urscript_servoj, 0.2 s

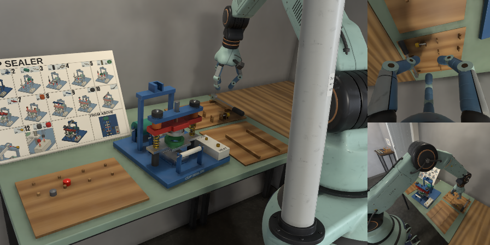R joints 22 39 80 5 46 -70, 561 -231 158, 13 -4 -99, 70 71 6, 43, tips 0 -29 147, 25 14 147, -26 15 146. Torso joints 280. Base. Camera -325 650 571, 71 -57 -43, -60 -80 7
servoj([0.3867, 0.6740, 1.4046, 0.0800, 0.8071, -1.2249])
rq_move(178)
set_thumb([0.000, -0.029, 0.147])
set_index([0.025, 0.014, 0.147])
set_middle([-0.026, 0.015, 0.146])
set_torso([0.280])
set_base([0.000, 0.000, 0.0000])

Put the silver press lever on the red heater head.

servoj([0.4203, 0.7455, 1.2989, 0.1152, 0.8201, -1.4452])
rq_move(179)
set_index([0.025, 0.014, 0.146])
set_base([0.000, 0.000, -0.0001])
